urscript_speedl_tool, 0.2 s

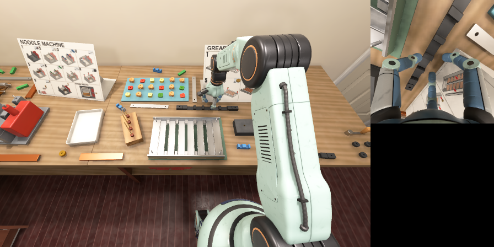R 148 658 557, 0 100 -1, 1 1 100, 48, tips 0 -32 146, 28 16 146, -27 16 146. Base. Head 0 57. Camera 696, 0 84 54, 100 0 0

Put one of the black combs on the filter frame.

speedl(in_tool([-0.001, -0.003, 0.081, 0.00, 0.00, 0.00]), a=5)
rq_move(170)
set_thumb([0.000, 0.000, 0.000])
set_index([0.000, 0.000, 0.000])
set_middle([0.000, 0.000, 0.000])
set_base([0.000, 0.000, 0.00])
set_head([0.00, 0.00])
